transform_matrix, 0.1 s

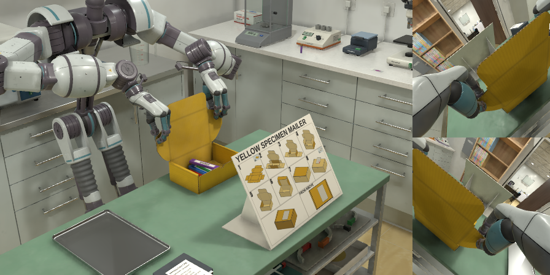R 580 -144 1064, 9 0 -100, 99 14 9, 0, tips 21 47 153, 30 65 154, 6 66 153. L 586 141 1064, 9 0 -100, -98 19 -9, 0, tips 22 -47 152, 30 -65 154, 6 -66 154. Base. Camera 1962 -1328 1905, -63 65 -42, 72 69 -2
right matrix: -0.139 0.986 0.093 0.580 0.990 0.140 -0.005 -0.144 -0.018 0.092 -0.996 1.064; gripper: 0.000; thumb: 0.021 0.047 0.153; index: 0.030 0.065 0.154; middle: 0.006 0.066 0.153
left matrix: -0.190 -0.978 0.089 0.586 -0.982 0.191 0.001 0.141 -0.018 -0.087 -0.996 1.064; gripper: 0.000; thumb: 0.022 -0.047 0.152; index: 0.030 -0.065 0.154; middle: 0.006 -0.066 0.154
base: 0.000 0.000 0.000

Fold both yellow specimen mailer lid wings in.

right matrix: -0.292 0.952 0.095 0.587 0.956 0.293 0.002 -0.143 -0.026 0.091 -0.995 1.066; thumb: 0.023 0.063 0.147; index: 0.029 0.054 0.150; middle: 0.006 0.062 0.151
left matrix: -0.341 -0.935 0.096 0.593 -0.940 0.342 -0.003 0.139 -0.030 -0.091 -0.995 1.065; thumb: 0.023 -0.063 0.146; index: 0.029 -0.055 0.150; middle: 0.006 -0.061 0.151
